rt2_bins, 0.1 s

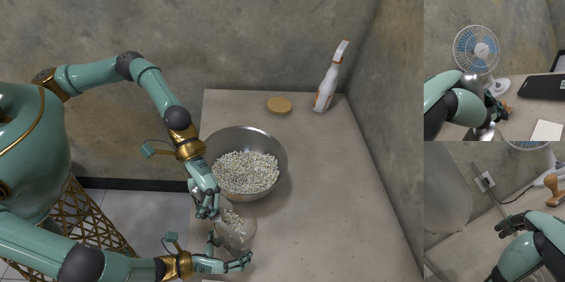R 561 -103 66, 58 79 -20, 81 -59 1, 81, tips 13 -18 99, 18 89 103, 4 88 106. L 489 -126 246, -3 -49 -87, -76 58 -30, 0, tips 12 -45 100, 17 -33 102, 4 -40 104. Camera 522 -409 771, -3 68 -73, 100 5 0

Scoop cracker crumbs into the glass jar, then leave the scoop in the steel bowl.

0 128 128 128 128 128 128 6 128 128 128 128 128 128 128 128 128 131 127 128 127 130 135 255 128 128 128 128 128 128 128 128 128
